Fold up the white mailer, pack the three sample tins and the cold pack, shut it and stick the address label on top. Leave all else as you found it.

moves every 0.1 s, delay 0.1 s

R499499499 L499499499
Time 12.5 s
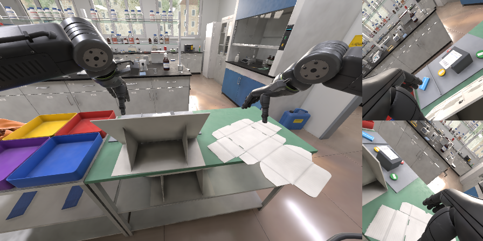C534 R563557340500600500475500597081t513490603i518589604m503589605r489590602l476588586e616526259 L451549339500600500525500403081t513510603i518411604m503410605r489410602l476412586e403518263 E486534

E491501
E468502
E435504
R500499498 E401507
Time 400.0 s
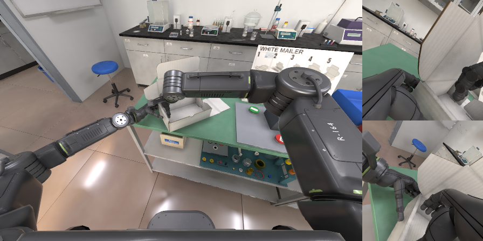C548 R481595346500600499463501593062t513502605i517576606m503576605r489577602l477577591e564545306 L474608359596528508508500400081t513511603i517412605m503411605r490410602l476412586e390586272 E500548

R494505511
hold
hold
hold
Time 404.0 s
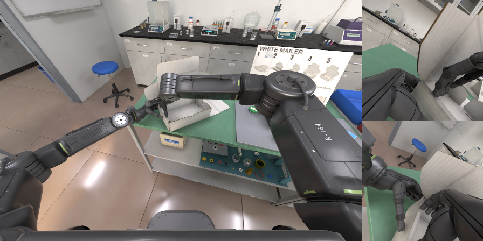C548 R478598350500600500463500593062t512502604i517576605m503576605r489577602l477577591e560547308 L474607359596528508508500400081t513511603i517412605m503411605r490410602l476412586e390586273 E500548

Rt502501500
hold
R501510499t502501500
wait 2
R502511499
Rt503501501
Rt503502501
hold
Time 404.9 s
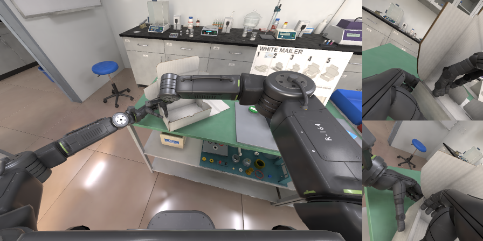C548 R478599350500600500463500593062t512502604i518577605m503576605r489577602l477577591e561547308 L474607359596528508508500400081t513511603i517412605m503411605r490410602l476412586e390586273 E500548

R501511499
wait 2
R503503499t503496501i501505500m500505500r500505500l500505498 L492500500
R507494498t503493501i501508500m500507500r500507500l500506497 L483500500
R515482496t503492500i500509500 L470499496
R524471493502499501500t501493499 L463495490500500502500
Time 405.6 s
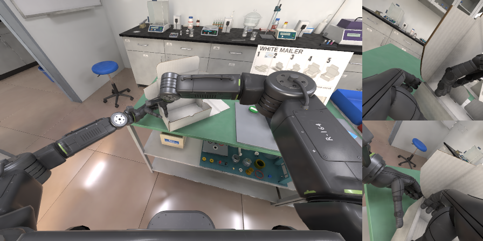C548 R480598349500600499463501593072t515498605i519583605m503582605r489582602l477581589e562546307 L470607359596528508508500400081t513511603i517412605m503411605r490410602l476412586e389588269 E500548

R536469489505497502500t499498499i499499500 L464489480499499507500
R545476487508494503500t498500500e553490484 L469484474497497513500t500499500i500499500r500501500l500501500
R550485487510493504500t498502500i500498500 L479482471495496517500
R551490487510492505500 L487481470494496518500t500498500i500501500m500502500r500502500l500501501
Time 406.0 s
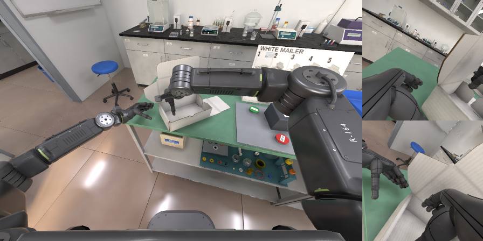C548 R491589346498600506459494591076t514494605i518583605m503583605r489584602l477580590e578542302 L459604353593537509510499401081t513510603i518412605m503411605r490411602l477413586e380575263 E500548

R552494486511492506500 L496480471494495519500t500498501r500502500l500503502
R553495484512492506500 L504478473494494520500t500497501i500503501m500503500l500501501
R553499482513493507500e562514457 L510477477495494520500m500503500r500502500l500502501
R553503480513493508500t500498500i500502500m500502500r500502500l499505498 L514478479495494521500t500496500i500503500l500499500
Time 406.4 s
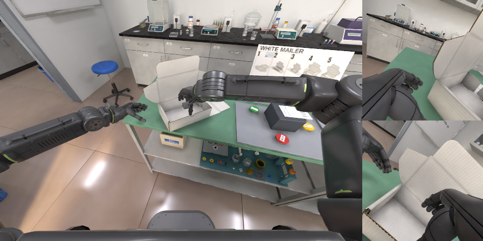C548 R508586343490598519452479585075t513496605i518583605m503583605r489584602l477580590e599546291 L457598344582556510516495402081t513508604i517414605m503413605r490413602l477414587e376566259 E500548

R552508478514494509500 L517480481495494521500t500495501i500503500r500503500l500502501
R551513477514494510500t500497500i500502500m500502500r500502500 L520482482495495521500t500487502i500506501m500503501r500504500l500503502
R549515474515494510500i500502500m500502500r500502500l500503499 L523484484495495521500t500497500i500501500m500501500l500502501
R547517472515494510500t500497499m500503500r500502500l500502499 L525487487495496521500t500489501i500506501m500504500r500504500l500502501
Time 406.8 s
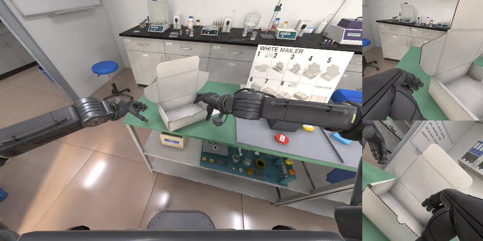C548 R524589336478592533450460577079t513494604i518586605m503585605r489586602l476585588e617554271 L461593338566575512525494403069t513499606i517419606m503416605r490417602l477417589e378564266 E500548

R544518470514494510500t500497499i500502499m500504500r500503500l500503499 L527491491494496521500t500504499i500499500m500501500r500501500l500501500e529491547
R542519468513495509500m500502500r500502500l500501499 L528494494494496521500t500499500i500501500m500501500r500503500l500503501e534483550
R537519469510496507500t500498500i500504499m500502500r500502500l500501499 L528496497495496520500t500487499i500507500m500504500l500502501
R532519471508497506500 L527497499496497518500t500501499i500501499e537454543
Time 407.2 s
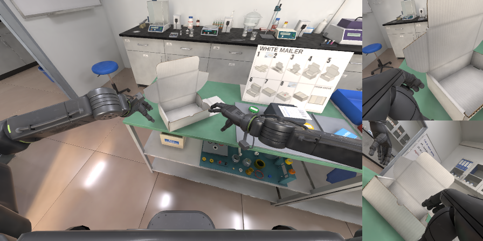C548 R537594329467583545451444567081t513491604i518585605m503589605r489589602l477586587e625558253 L468591335549587509530493405067t513498605i517420606m503418605r490419602l477419589e385562277 E500548

R527518473506497505500 L526498501496497516500t500495500i500502500r500503500l500502501e540439537
R526519475505497504500 L523498503496496516500t500508499i500499499m500503500e543429530
R526519475504497503500 L522498503496496516500m500502500e549435526
R527521473504498503500 L525499503496496517500t500502500i500499500m500501500r500502500l500502501e558440523
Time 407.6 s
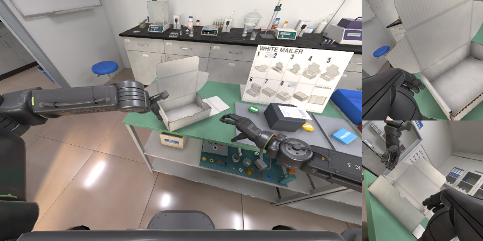C548 R548600319459575552453434559081t513490603i518588605m503590605r489590602l477585587e628556234 L478591335528596506535495407058t513495605i517424605m503423605r490423602l477421590e402540292 E500548

R527524470504498504500 L532499504496495518500t500494500i500501500m500501500e571443521
R523530467504497504500 L538500505496495518500t500498500i500502500m500502500l500501500e582449517
R516536467503497503500 L544500507496495516500t500498500i500504500m500505500r500503500l500503501e586458511
R509541470 L546503509497496512500t500499500i500505500m500505500r500504500l500504501e582470505
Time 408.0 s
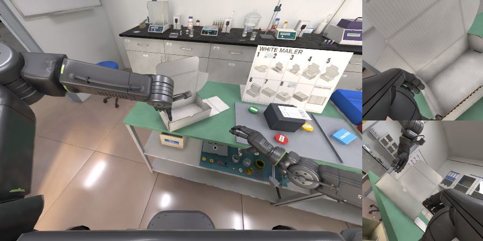C548 R556608311456572554455430556081t513490603i518588605m503590605r489590602l477585587e628554228 L486592337511599502540498409056t513493605i517425605m503424605r490425602l477423591e419526298 E500548

R502546475501499501500 L545509511499498507500t500488499i500506500m500502500e573482502
R497549480 L538518512t500499500i500501500m500501500r500501500l500499499e559495502
R494551484 L528529510t500494500i500504500m500504500r500502500l499499499
R493548488 L518538507t500504500i501500500m500502500l499498499
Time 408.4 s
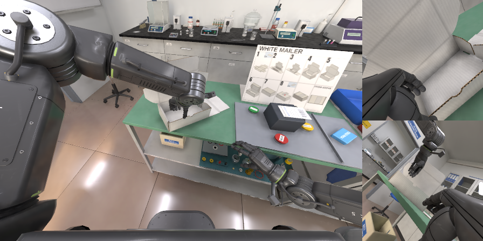C548 R558622303454570555456428554081t513490603i518588605m503590605r489590602l477585587e628557231 L500594341499600499544500410045t513487604i517430605m503428605r490428602l478430593e444518299 E500548

R492540491 L509544504t500503500i501500500l499498499e519526510
R493528495 L503543502i500499500l499497499
R495515497 L500537500
L499527499e502521507
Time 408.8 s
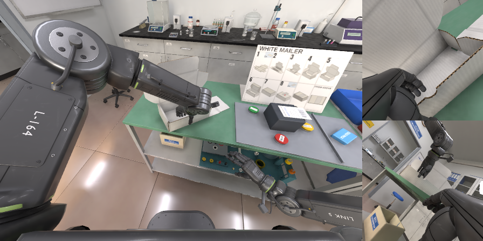C548 R556637299454570555456428554081t513490603i518588605m503590605r489590602l477585587e626566241 L505609343499600500544500410048t513491605i518431605m503430605r490430602l478431593e453527303 E500548

L499515498
hold
L499501499
hold
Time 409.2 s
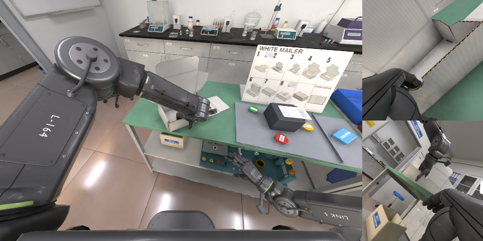C548 R555638299454570555455428554081t513490603i518588605m503590605r489590602l477585587e626566241 L505614343500600500544500410048t513491605i518430605m503430605r490430602l478431593e453531304 E500548

hold
hold
hold
R498500499 L497499498
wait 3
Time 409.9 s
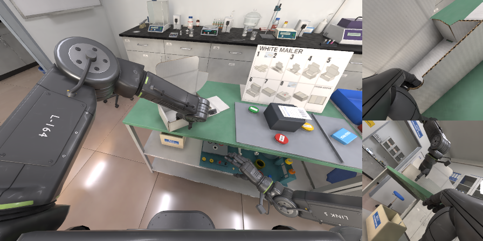C548 R555638299454570555455428554081t513490603i518588605m503590605r489590602l477585587e626566241 L505614343500600500543500410048t513491605i518430605m503430605r490430602l478431593e452530304 E500548

R499499500
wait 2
Lt500495500i500504500m500505500r500504500l499498499
Li500505500r500505500l499498499
Lt500495500i500505500m500505500r500505500l499498498
Lt500496500i500505500m500505500r500505500
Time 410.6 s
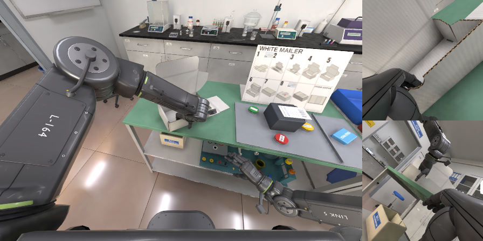C548 R555638299454570555455428554081t513490603i518588605m503590605r489590602l477585587e626566241 L505614343500600500543500410040t513487605i518434605m503434605r490434602l477431593e452530304 E500548

Lt500496500i500505500m500505500r500505500
Lt500496500i500505500m500505500r500505500l500503499
Lt500496500i500505500m500505500r500505500l500506500
Lt500496500i500505500m500505500r500505500l500506500
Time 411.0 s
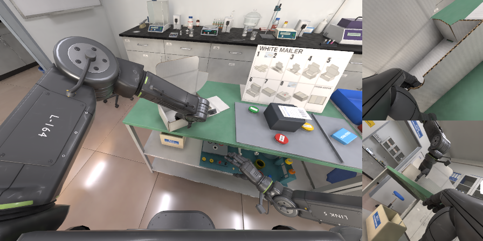C548 R555638299454570555455428554081t513490603i518588605m503590605r489590602l477585587e626566241 L505614343500600500543500410030t513483605i518440605m503440605r490440602l477432591e452530304 E500548

Lt500496500i500505500m500505500r500505500l500506500
Lt500496500i500505500m500505500r500506500l500506500
Lt500495500i500505500m500505500r500506500l500506500
Lt500495500i500505500m500505500r500506500l500505500
